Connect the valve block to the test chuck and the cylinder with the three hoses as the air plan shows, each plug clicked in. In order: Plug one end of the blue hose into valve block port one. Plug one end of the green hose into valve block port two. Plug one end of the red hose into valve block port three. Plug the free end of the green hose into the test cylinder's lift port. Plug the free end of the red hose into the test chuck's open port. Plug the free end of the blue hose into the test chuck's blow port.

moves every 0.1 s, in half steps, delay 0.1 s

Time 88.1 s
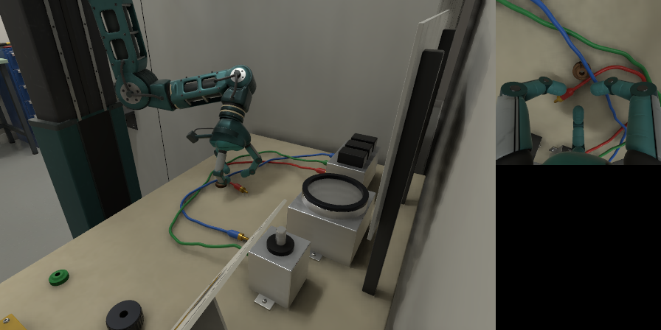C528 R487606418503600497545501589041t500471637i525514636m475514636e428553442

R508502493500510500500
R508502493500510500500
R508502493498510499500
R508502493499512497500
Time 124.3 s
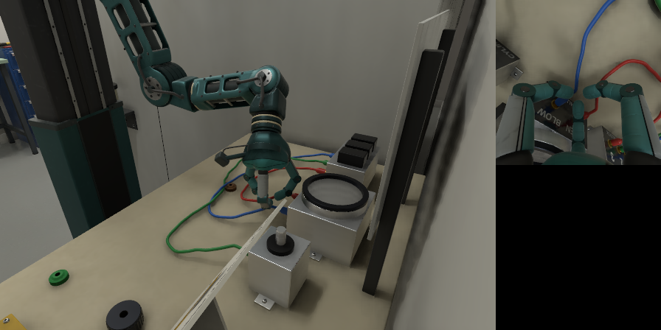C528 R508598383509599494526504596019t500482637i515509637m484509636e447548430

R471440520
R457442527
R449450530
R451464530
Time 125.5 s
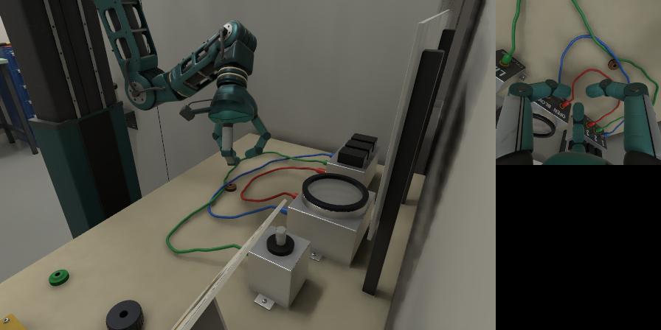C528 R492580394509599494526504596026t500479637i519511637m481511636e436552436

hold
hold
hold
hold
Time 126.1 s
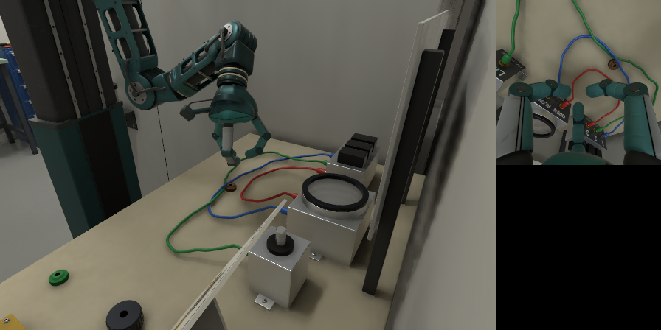C528 R492580394509599494526503596026t500479637i519511637m481511636e436552436

done
